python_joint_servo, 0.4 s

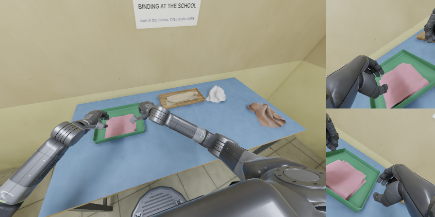R joints 35 21 -49 109 7 -71 52, 509 -20 163, 28 20 -94, 94 12 31, 28, tips 15 26 125, 21 69 125, 4 69 125, -12 68 122, -28 71 109. L joints 29 44 -38 114 26 -56 44, 513 181 163, 28 -21 -94, -94 12 -31, 28, tips 15 -25 124, 21 -68 126, 4 -69 125, -12 -69 121, -27 -71 109. Torso joints 371. Base. Camera 69 -18 664, 66 -19 -72, -27 -96 0
right.servo_j([0.612, 0.358, -0.855, 1.907, 0.115, -1.234, 0.906])
right.gripper.move(0.028)
right.move_thumb(0.015, 0.026, 0.125)
right.move_index(0.021, 0.069, 0.125)
right.move_middle(0.004, 0.069, 0.125)
right.move_ring(-0.012, 0.068, 0.122)
right.move_little(-0.028, 0.071, 0.109)
left.servo_j([0.504, 0.773, -0.660, 1.982, 0.445, -0.974, 0.775])
left.gripper.move(0.028)
left.move_thumb(0.015, -0.025, 0.124)
left.move_index(0.021, -0.068, 0.126)
left.move_middle(0.004, -0.069, 0.125)
left.move_ring(-0.012, -0.069, 0.121)
left.move_little(-0.027, -0.071, 0.109)
torso.move(0.371)
base.move(0.000, 0.000, 0.000)

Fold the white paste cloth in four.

right.servo_j([0.612, 0.359, -0.855, 1.906, 0.115, -1.233, 0.906])
right.move_thumb(0.015, 0.025, 0.124)
right.move_little(-0.028, 0.071, 0.110)
left.servo_j([0.504, 0.772, -0.660, 1.982, 0.445, -0.975, 0.775])
left.move_index(0.021, -0.069, 0.125)
left.move_middle(0.004, -0.068, 0.125)
left.move_ring(-0.013, -0.069, 0.122)
left.move_little(-0.028, -0.071, 0.109)
base.move(0.010, -0.094, 0.000)
